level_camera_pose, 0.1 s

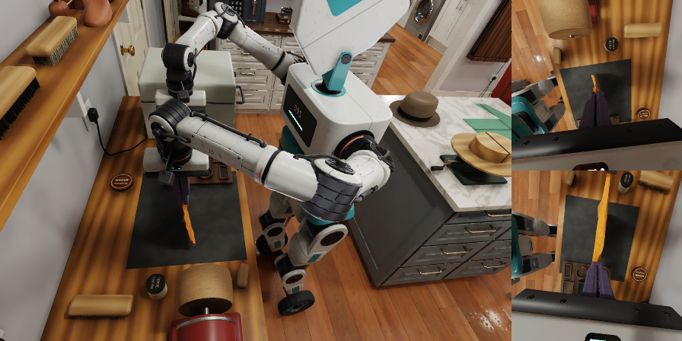R -153 573 658, 2 99 -10, -99 0 -14, 2. L -121 571 449, -1 99 10, -99 0 -14, 3. Base. Camera 830, 8 71 70, 99 -11 0
R462643414502599490401500486002 L470643362499599510401500486003 B500500500

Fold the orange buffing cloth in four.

R461641415501600490401500486002 L469640362499600510401500486005
